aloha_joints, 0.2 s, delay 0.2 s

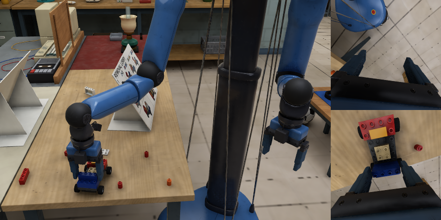R joints 13 18 75 1 -92 -32, 533 -314 67, 0 1 -100, -33 94 1, 71. L joints 7 -21 133 0 -112 -29, 293 240 159, 0 0 -100, 39 92 0, 94. Torso joints 805. Base. Camera 1114 235 737, -79 -37 -49, -43 90 1
[0.114, -0.361, 2.320, 0.002, -1.963, -0.513, 1.00, 0.220, 0.307, 1.304, 0.010, -1.610, -0.555, 0.76, 0.805, 0.000, 0.000, 0.000]

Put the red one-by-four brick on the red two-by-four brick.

[0.114, -0.361, 2.320, 0.002, -1.962, -0.513, 1.00, 0.221, 0.309, 1.358, 0.009, -1.666, -0.578, 0.76, 0.805, 0.000, 0.000, 0.000]
